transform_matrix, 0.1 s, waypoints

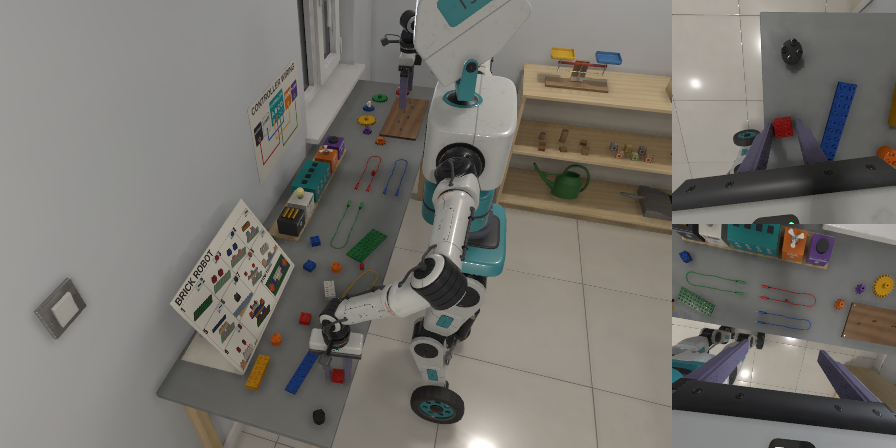R 270 -410 1096, 0 0 -100, 0 -100 0, 128. L 275 525 749, 1 0 -100, 99 12 1, 41. Base. Camera 66 1166 1897, 22 -71 -67, -96 -27 -3
right matrix: 1.000 0.000 0.000 0.270 0.000 -1.000 0.002 -0.410 0.000 -0.002 -1.000 1.096; gripper: 0.128
left matrix: -0.119 0.993 0.006 0.275 0.993 0.119 0.003 0.525 0.002 0.006 -1.000 0.749; gripper: 0.041
base: 0.000 0.000 0.000

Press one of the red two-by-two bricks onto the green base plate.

right matrix: 1.000 0.000 0.000 0.270 0.000 -1.000 0.002 -0.409 0.000 -0.002 -1.000 1.095
left matrix: -0.134 0.991 0.004 0.275 0.991 0.134 0.000 0.525 0.000 0.004 -1.000 0.749; gripper: 0.000
base: -0.001 0.000 0.000
